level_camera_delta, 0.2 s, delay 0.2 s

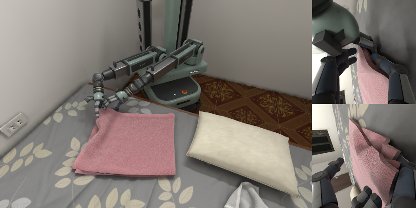R -314 707 558, 15 47 -87, -8 88 46, 95, tips 0 -57 145, 12 56 147, -12 55 147. L -287 709 625, -76 34 -55, 28 94 20, 33, tips 0 26 146, 12 -25 147, -12 -24 146. Camera 775, 1 73 69, 100 -1 0

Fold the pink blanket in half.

R500500500500500500501t500500499i500500500m500500500 L501502501500500500499t500500500i500500500m500500500
